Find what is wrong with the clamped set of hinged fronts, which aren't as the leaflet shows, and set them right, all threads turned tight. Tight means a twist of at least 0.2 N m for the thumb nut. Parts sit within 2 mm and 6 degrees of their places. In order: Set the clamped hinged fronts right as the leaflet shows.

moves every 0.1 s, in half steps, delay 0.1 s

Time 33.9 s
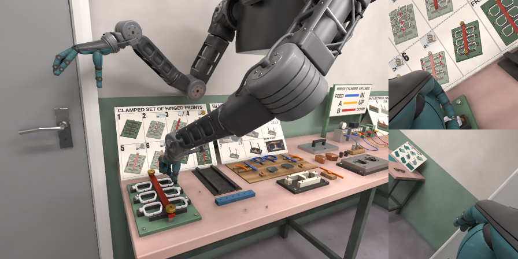C516 R413507417470594485426467442096t515488623i521606624m504606625r487607622e499518493 L482598427496600504545505411000t517465606i519446608m506457572r490459563e538504341

hold
hold
Lt500499500
hold
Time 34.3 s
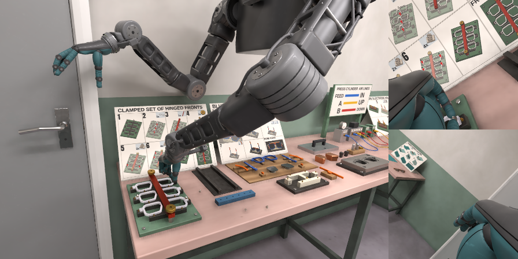C516 R413507417470594485426467442096t515488623i521606624m504606625r487607622e499518493 L482598427496600504545505411000t517465606i519446608m506457572r490459563e538504341

Lt500501500i500499500
Lt500503500i500496500
Lt500506500i499494500
Lt500506501i499492500m500500501r500500501
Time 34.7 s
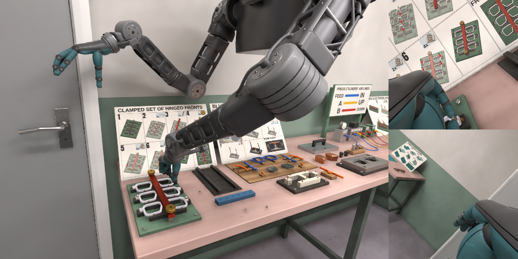C516 R413507417470594485426467442096t515488623i521606624m504606625r487607622e499518493 L482598427496600504545505411002t517467606i519444608m506457572r490459563e538504341

Lt500501500m500500502r500500502
hold
hold
L500492500m500500501
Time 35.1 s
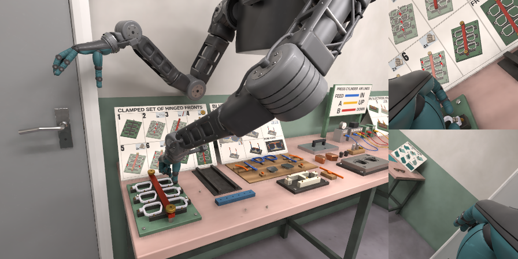C516 R413507417470594485426467442096t515488623i521606624m504606625r487607622e499518493 L482598427496600504545505411007t517469606i518437608m506457573r490459565e538504341

L500482502r500500501
L499482506
L497490510
L497496514
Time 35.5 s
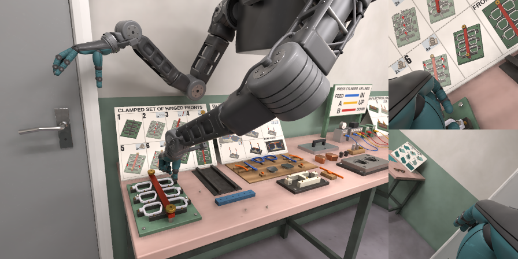C516 R413507417470594485426467442096t515488623i521606624m504606625r487607622e499518493 L481595427496600504545505411007t517469606i518437608m506457574r490459566e539503341

L497500512
L499506508
L498510504
L500510500
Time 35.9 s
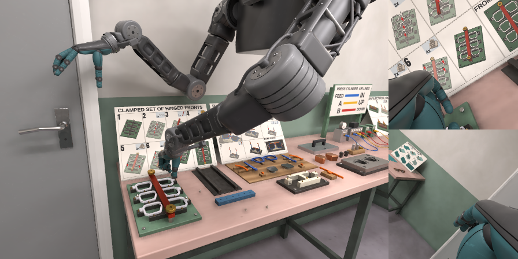C516 R413507417470594485426467442096t515488623i521606624m504606625r487607622e499518493 L481595430497600504545505411007t517469606i518437608m506457574r490459566e538504343

L500508498
L500506500
L500506500t500501501
hold
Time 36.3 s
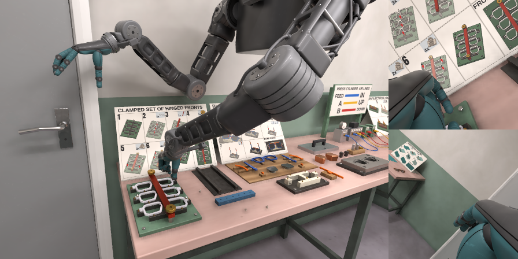C516 R413507417470594485426467442096t515488623i521606624m504606625r487607622e499518493 L481596430497600504545505411007t518468605i518437608m506457574r490459566e538504343

hold
L510488497500508500500t500502502
L523474490500518498500
L544472477498534498500t500501501
L565484467496548498500t500499500
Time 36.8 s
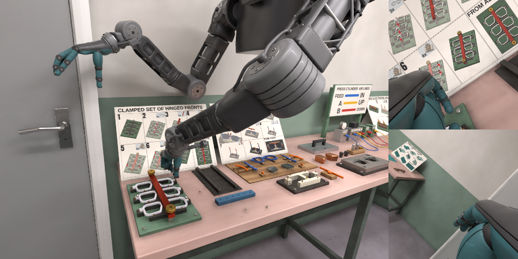C516 R413507417470594485426467442096t515488623i521606624m504606625r487607622e499518493 L487592427498600503530504405008t517470607i518437608m506457574r490459566e536500339

L581500464496556498500
L587512463496560496500t500499499
L581524466496556496500
L568530473498550498500
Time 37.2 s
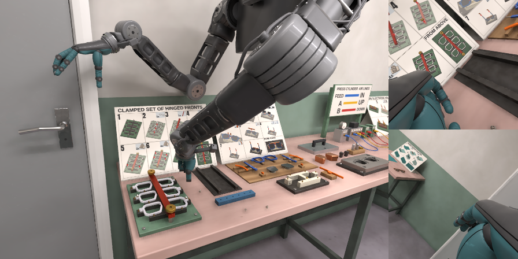C516 R413507417470594485426467442096t515488623i521606624m504606625r487607622e499518493 L502594420499600501496501400007t518469606i518437608m506457574r490459566e536495333

L544530481498532498500
L521524490498516498500
L506514495
hold
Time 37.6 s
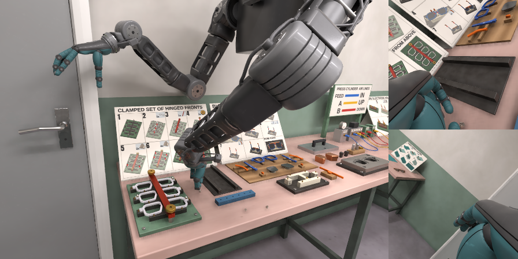C516 R413507417470594485426467442096t515488623i521606624m504606625r487607622e499518493 L508599418500600500480500402007t518469606i518437608m506457574r490459566e537498334

hold
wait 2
L500508500500496500500
L498516500500494500500e501506506
L500524500500494500500e501510510
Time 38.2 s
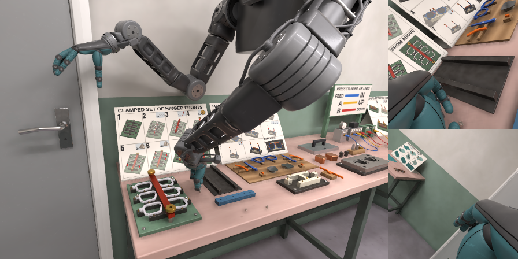C516 R413507417470594485426467442096t515488623i521606624m504606625r487607622e499518493 L508601418500600500483500402007t518469606i518437608m506457574r490459566e538498335

L500526502e503512512
L500522500e505512512
L500512500e503506508
L500506500
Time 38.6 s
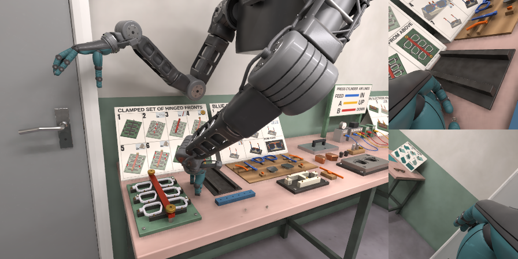C516 R413507417470594485426467442096t515488623i521606624m504606625r487607622e499518493 L508605418500600500484500401007t518469606i518437608m506457574r490459566e538500337

L500502500
hold
hold
hold
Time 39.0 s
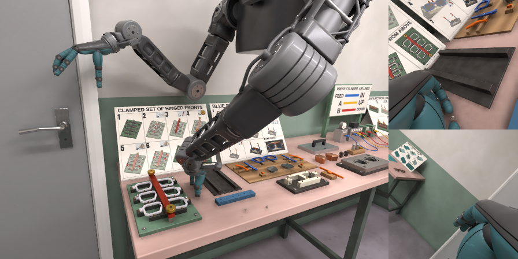C516 R413507417470594485426467442096t515488623i521606624m504606625r487607622e499518493 L507605418500600500484500401007t518469606i518437608m506457574r490459566e538500337

Lt500496500i500505500
hold
Lt500496500i501505500
Li501505500
Lt500498500i501505500
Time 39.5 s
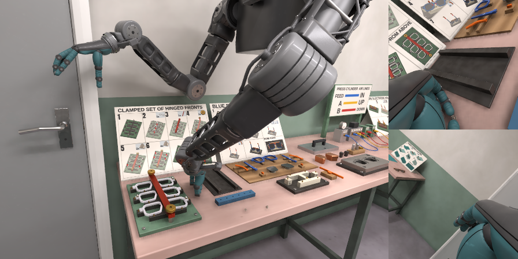C516 R413507417470594485426467442096t515488623i521606624m504606625r487607622e499518493 L507605418500600500484500401000t518465606i519443608m506457574r490459566e538500337

Lt500503500i500505500
Lt500502500i500501500
Lt500501499i500500499m500500499r500500499
Lt500498499i500501499m500500498r500500498
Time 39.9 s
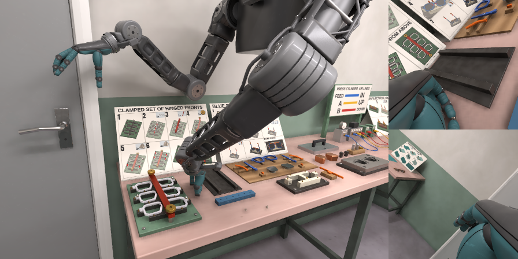C516 R413507417470594485426467442096t515488623i521606624m504606625r487607622e499518493 L507605418500600500484500401000t517466606i519446608m506457574r490459566e538500337

hold
Lt500499500m500500498r500500498
L500496500t500499500
L500490500
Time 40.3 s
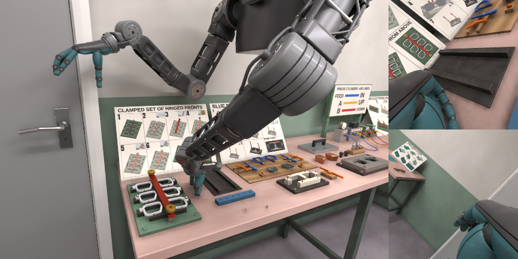C516 R413507417470594485426467442096t515488623i521606624m504606625r487607622e499518493 L508605418500600500484500401000t517465606i519446608m507457572r490459564e538500337

L500486500
L500482500
L500480502
L500486500
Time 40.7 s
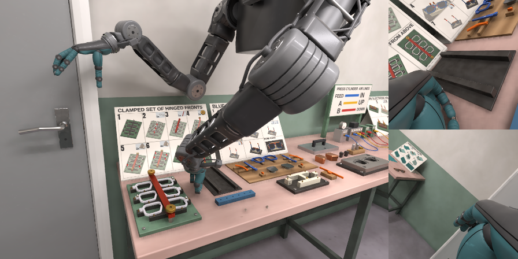C516 R413507417470594485426467442096t515488623i521606624m504606625r487607622e499518493 L508602418500600500484500401000t517465606i519446608m507457571r490459563e538498335

L500494500
hold
hold
hold
L494484501502490500500
